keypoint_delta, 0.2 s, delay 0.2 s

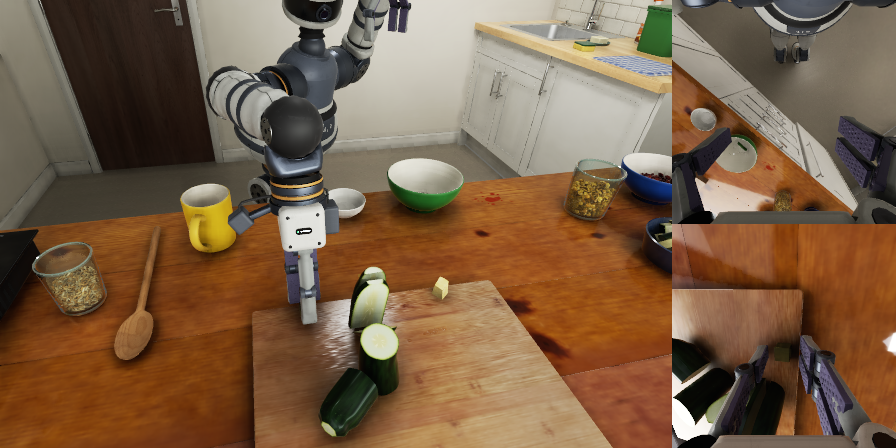R -38 395 385, 4 98 -20, -20 21 96, 40. L 105 164 948, 0 100 0, 55 0 84, 120. Camera 440, 0 57 82, 100 -1 0

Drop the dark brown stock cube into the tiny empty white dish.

R500502500495506526505494474 L500500500
